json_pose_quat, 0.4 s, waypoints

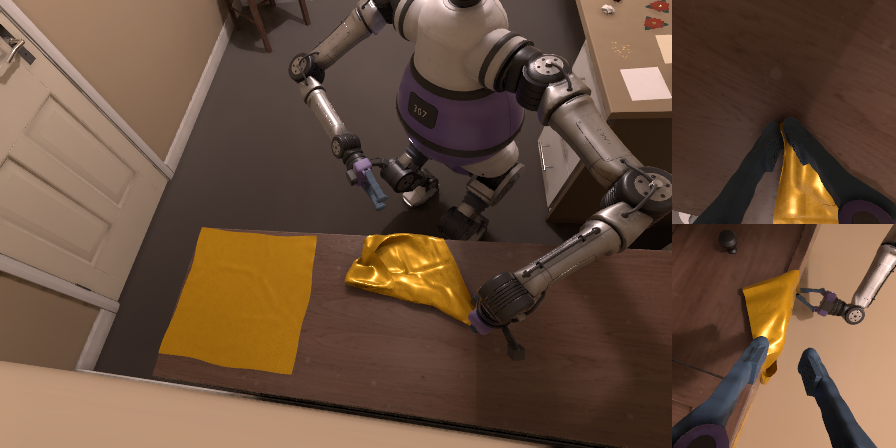R 448 137 824, 20 97 -12, -6 14 99, 34. L 490 541 822, 0 0 -100, 100 -8 0, 1. Camera 754 577 1688, -17 -47 -87, -79 60 -17
{"right": {"position": [0.448, 0.137, 0.824], "rotation": [0.095, 0.046, 0.748, 0.655], "gripper": 0.034}, "left": {"position": [0.490, 0.541, 0.822], "rotation": [0.001, -0.735, -0.678, 0.000], "gripper": 0.001}}

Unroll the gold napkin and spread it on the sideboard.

{"right": {"position": [0.444, 0.138, 0.802], "rotation": [0.097, 0.003, 0.731, 0.675]}, "left": {"position": [0.492, 0.543, 0.822], "rotation": [0.001, -0.740, -0.673, -0.001], "gripper": 0.000}}
